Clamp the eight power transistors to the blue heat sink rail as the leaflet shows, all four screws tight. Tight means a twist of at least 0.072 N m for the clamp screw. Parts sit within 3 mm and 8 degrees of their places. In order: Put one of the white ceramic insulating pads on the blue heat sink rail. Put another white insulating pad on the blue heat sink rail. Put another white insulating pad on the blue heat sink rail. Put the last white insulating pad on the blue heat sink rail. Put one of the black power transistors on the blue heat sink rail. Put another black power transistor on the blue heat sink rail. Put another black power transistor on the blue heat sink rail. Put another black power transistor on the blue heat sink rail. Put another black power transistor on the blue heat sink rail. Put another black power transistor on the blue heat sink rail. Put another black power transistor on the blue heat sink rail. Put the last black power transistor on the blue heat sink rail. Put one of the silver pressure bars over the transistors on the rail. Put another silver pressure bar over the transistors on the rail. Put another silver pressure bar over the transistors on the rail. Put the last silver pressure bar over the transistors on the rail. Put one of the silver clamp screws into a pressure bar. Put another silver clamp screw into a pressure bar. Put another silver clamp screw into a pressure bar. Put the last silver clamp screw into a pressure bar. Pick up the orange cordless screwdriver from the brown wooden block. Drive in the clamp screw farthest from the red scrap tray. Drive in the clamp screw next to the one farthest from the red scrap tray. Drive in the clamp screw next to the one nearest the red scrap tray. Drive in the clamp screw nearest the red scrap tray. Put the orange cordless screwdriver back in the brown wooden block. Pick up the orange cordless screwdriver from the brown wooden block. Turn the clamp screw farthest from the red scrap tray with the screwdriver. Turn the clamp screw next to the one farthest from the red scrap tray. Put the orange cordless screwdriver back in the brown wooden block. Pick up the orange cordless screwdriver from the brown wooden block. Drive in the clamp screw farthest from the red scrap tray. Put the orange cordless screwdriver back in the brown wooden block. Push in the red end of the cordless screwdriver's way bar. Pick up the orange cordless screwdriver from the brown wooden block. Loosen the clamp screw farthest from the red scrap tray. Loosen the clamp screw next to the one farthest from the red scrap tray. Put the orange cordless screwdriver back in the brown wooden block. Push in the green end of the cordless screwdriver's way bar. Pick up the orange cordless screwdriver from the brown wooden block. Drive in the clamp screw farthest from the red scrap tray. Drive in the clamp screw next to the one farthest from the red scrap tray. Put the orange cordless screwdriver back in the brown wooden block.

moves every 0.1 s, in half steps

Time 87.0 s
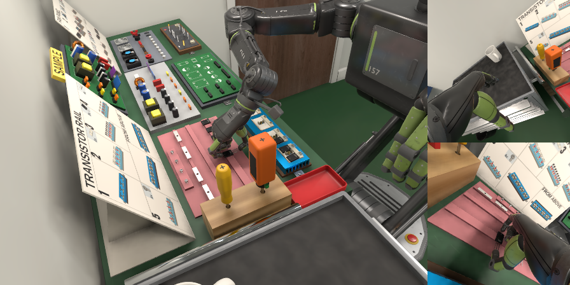C542 R495655407500600500409499460030t516516607i516578608m506543574r490541566l478539560e509599493 L559577325500600500587500549096t515512623i521394624m504394625r487393622l472396602e625585315

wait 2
R501498502
hold
Rt500503499i500495500
Rt500504499
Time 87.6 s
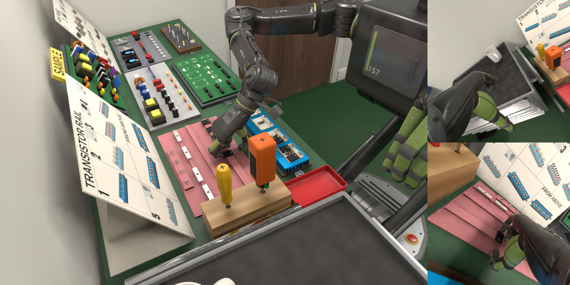C542 R495655407500600500409500460027t516517607i516575608m506543574r490541566l478539560e509600494 L559577325500600500587500549096t515512623i521394624m504394625r487393622l472396602e625585315

Rt500506499i500495500
Ri500495500
Rt500501500i501498499
Rt500503499i501496498m500500497r500500497l501501498
Rl501501497
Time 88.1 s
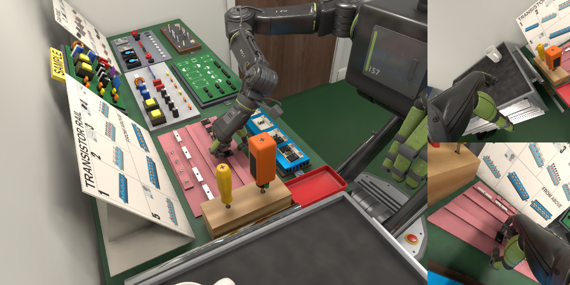C542 R495655407500600500409499460024t517519607i517573607m506544572r490541564l479539558e509600494 L559577325500600500587500549096t515512623i521394624m504394625r487393622l472396602e625585315

Rt500504499i500496499m500500497r500500497
Rm500500497r500500497l501500498
Rm500500497l500500498
Rm500500497r500500497l500500498
